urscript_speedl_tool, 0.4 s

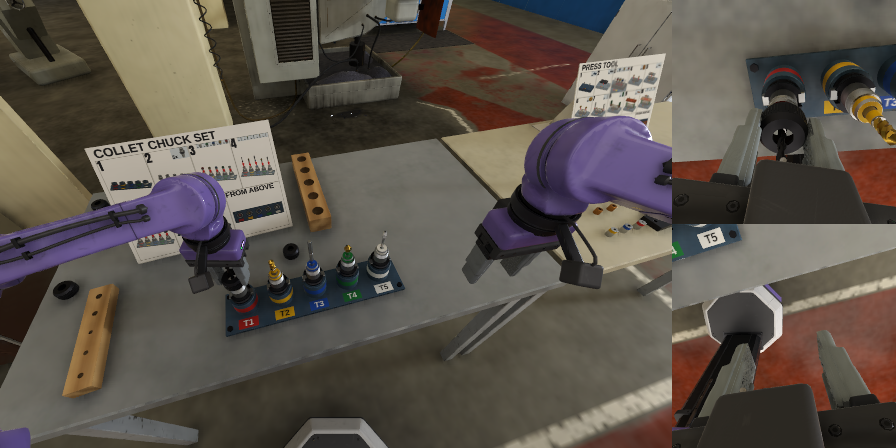R 247 367 228, 0 100 1, 98 0 19, 59. L -209 474 276, 0 100 0, 100 0 -1, 40. Base. Head 0 49. Camera 1471, 0 75 66, 100 0 0

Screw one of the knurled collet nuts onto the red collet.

speedl(in_tool([0.000, 0.000, 0.000, 0.00, 0.00, 0.00]), a=5) # right
rq_move(94) # right
speedl(in_tool([0.000, 0.000, 0.010, 0.00, 0.00, 0.00]), a=5) # left
rq_move(173) # left
set_base([0.000, 0.000, 0.000])
set_head([0.00, 0.00])
